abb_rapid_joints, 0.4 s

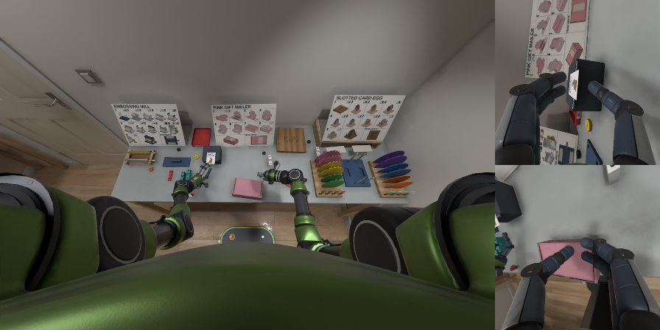R joints 2 -10 86 67 -67 70, 453 -93 139, 31 33 -89, -13 -91 -38, 9, tips 0 -14 146, 12 13 147, -12 12 147. L joints 26 5 47 54 -45 -90, 537 248 83, 85 -49 -18, -21 0 -98, 33, tips 0 25 146, 12 -25 147, -12 -25 147. Torso joints 844. Base. Head 0 64. Camera 94 0 1048, 43 0 -90, 0 -100 0
T_ROB_R: MoveAbsJ [2.1,-10.3,86.4,67.3,-67.0,69.7], vmax, fine, tool0;
T_ROB_R: g_MoveTo 9.1;
T_ROB_R: Set_thumb [0.0,-13.7,145.6];
T_ROB_R: Set_index [11.5,12.6,146.7];
T_ROB_R: Set_middle [-11.5,12.3,146.5];
T_ROB_L: MoveAbsJ [25.9,4.5,47.1,53.8,-44.5,-90.0], vmax, fine, tool0;
T_ROB_L: g_MoveTo 32.7;
T_ROB_L: Set_thumb [0.0,25.2,145.7];
T_ROB_L: Set_index [11.5,-24.6,146.5];
T_ROB_L: Set_middle [-11.5,-24.6,146.8];
Set_torso [844.0];
Set_base [0.0,0.0,0.0];
Set_head [-0.1,64.3];

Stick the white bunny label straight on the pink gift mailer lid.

T_ROB_R: MoveAbsJ [2.1,-10.3,86.4,67.3,-67.0,69.6], vmax, fine, tool0;
T_ROB_R: g_MoveTo 9.6;
T_ROB_R: Set_thumb [0.0,-14.0,145.7];
T_ROB_R: Set_index [11.5,12.6,147.0];
T_ROB_R: Set_middle [-11.5,12.9,146.9];
T_ROB_L: MoveAbsJ [23.7,12.2,34.8,58.4,-40.6,-94.2], vmax, fine, tool0;
T_ROB_L: g_MoveTo 32.8;
T_ROB_L: Set_thumb [0.0,25.3,145.7];
T_ROB_L: Set_index [11.5,-24.1,146.5];
T_ROB_L: Set_middle [-11.5,-24.9,146.8];
Set_head [0.0,64.3];
